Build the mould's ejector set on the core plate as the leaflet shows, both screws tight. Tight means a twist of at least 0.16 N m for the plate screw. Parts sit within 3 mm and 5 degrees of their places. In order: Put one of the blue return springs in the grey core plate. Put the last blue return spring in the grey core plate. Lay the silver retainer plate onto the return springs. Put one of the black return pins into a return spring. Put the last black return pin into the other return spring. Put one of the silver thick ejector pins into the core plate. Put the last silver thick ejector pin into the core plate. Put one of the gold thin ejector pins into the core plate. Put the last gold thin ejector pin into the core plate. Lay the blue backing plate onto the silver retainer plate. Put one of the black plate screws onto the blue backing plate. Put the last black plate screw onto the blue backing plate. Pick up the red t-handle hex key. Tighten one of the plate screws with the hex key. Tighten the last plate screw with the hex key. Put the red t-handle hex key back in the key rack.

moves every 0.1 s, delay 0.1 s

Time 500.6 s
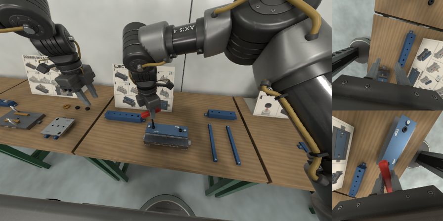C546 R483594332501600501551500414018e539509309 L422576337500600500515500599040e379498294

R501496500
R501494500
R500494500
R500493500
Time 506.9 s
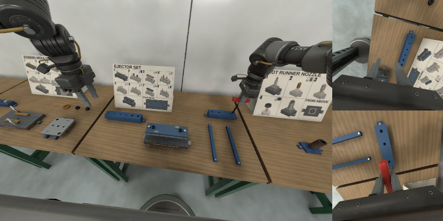C546 R606610371500600500515500599018e606524309 L422576337500600500515500599040e379498294

R498503504500499500500
R499503504
R499502503
hold
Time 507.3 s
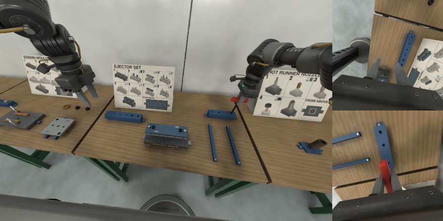C546 R606611372500600500514500599018e604526310 L422576337500600500515500599040e379498293

hold
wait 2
R500501499
R500503500
R500505500
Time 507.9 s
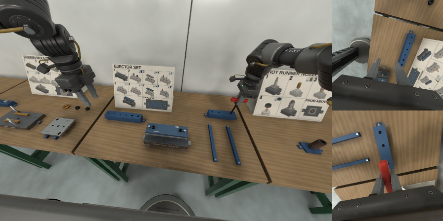C546 R605611372500600500514500599018e604526310 L422576337500600500515500599040e379498294

R501505500e503507500
R501506500
R500506499
R499506500
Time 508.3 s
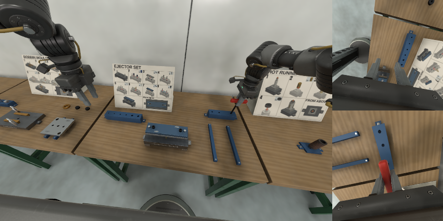C546 R606613372500600500514500599018e605528311 L422576337500600500515500599040e379498293

R499506500
R500506499
R500507499
R500507499
